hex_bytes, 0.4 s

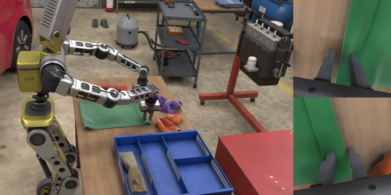R 87 1108 1726, -5 98 17, 97 1 24, 26. L 35 1110 1927, -8 99 -12, -97 -10 -23, 26. Base. Camera 1130, 4 49 87, 100 -7 0

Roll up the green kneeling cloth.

7FE7FF834800800800C417FB7F982D800800800C2C800800800
